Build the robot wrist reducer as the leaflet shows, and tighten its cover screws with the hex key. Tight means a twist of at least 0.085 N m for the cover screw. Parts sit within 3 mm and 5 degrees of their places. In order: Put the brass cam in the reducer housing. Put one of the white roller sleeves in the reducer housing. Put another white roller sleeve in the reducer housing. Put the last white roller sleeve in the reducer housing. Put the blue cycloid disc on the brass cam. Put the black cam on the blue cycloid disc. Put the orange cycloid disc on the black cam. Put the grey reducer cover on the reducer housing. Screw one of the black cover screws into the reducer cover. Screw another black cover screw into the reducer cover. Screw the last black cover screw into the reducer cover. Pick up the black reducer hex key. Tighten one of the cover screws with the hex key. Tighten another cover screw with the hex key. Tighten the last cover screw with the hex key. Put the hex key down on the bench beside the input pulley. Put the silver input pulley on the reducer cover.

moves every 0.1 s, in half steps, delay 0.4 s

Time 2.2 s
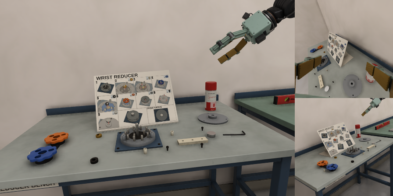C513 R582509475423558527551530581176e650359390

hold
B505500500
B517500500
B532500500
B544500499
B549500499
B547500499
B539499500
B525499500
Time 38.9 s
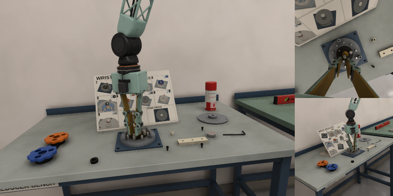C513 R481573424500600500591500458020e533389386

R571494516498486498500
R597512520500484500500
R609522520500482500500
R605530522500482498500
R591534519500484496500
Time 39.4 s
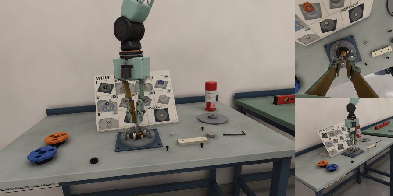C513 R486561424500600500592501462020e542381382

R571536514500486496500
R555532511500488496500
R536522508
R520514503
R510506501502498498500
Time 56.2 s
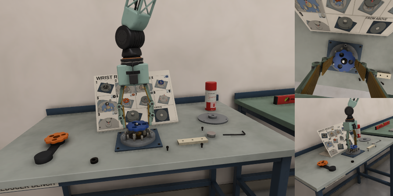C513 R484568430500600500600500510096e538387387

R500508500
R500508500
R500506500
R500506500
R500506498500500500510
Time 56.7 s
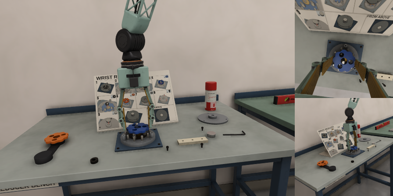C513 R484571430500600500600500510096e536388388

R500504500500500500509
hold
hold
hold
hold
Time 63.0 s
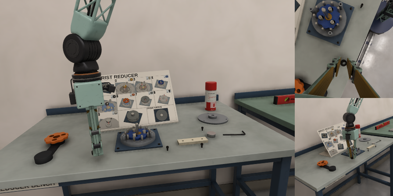C513 R450575395499600501537501407027e515395367

R539476544500442498500
R541476547500442498500
R541478547500442498500
R541482547502442498500
R539486546502442498500
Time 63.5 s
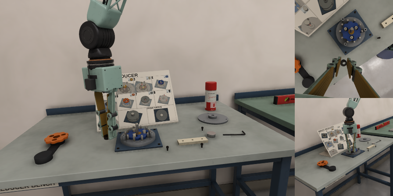C513 R460566406499600500581501442027e525389372

R539486546502442498500
R539490544502442498500
R538494542500442498500
R532498536500446498500
R524502529500452500500
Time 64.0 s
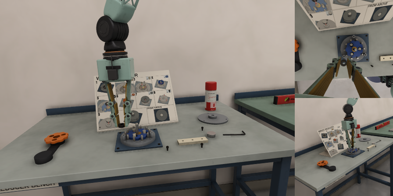C513 R471560419499600500600501494027e534385378

R517506519502462500500
R511510513502470500500
R506514506502482498500
R502516502
hold
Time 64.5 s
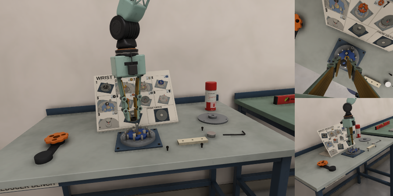C513 R480559429500600499589501545027e540384384

hold
R500498500
hold
hold
hold
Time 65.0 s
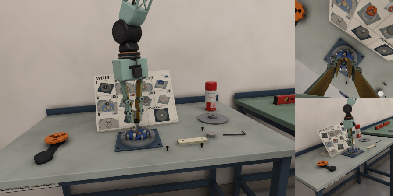C513 R482562431500600500582500558027e539385386

hold
R500502500
R500504500
R500506500
R500506500
R500508500
R500508500
R500508500
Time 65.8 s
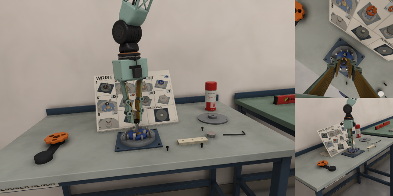C513 R482563431500600500582500557027e539385386

R500508500
R500510500
R500512500
R500512500
R500512500
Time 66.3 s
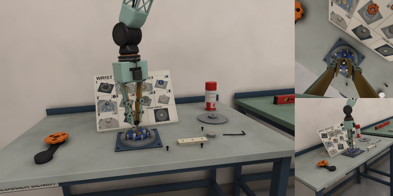C513 R482565431500600500582500557027e538386387

R500510500
R500510500
R500510500
R500510500
R500510500
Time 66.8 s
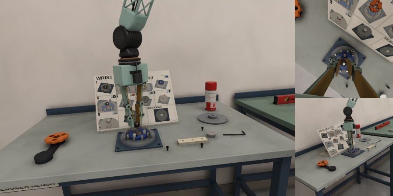C513 R482568431500600500582500557027e536388388

R500512500
R500512500
R500512500
R500510500
R500510500
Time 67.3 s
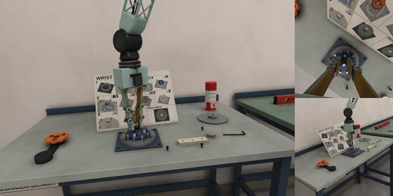C513 R482571431500600500582500557027e535390389

R500510500
R500512500
R500510500500500500510
R500504500500500500507
R500500500
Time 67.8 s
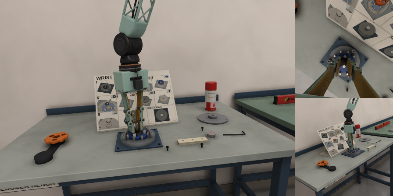C513 R482574431500600500582500557027e534392390

hold
hold
hold
hold
hold
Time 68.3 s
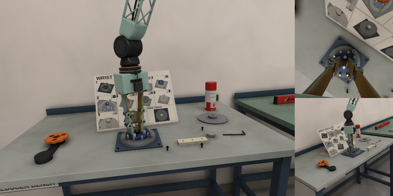C513 R482576431500600500582500557034e533393391

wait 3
R500488500
R500472500
R500450500
R498438500
R490440499
R476452501500498500540
R444466501498498498540
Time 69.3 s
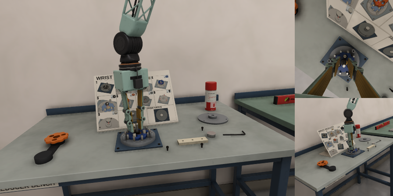C513 R482571431500600500582500557034e534391390

R414476501498498498540
R390490502500496498540
R378498499500496500540
R372506500500496502540
R370512500500496504540
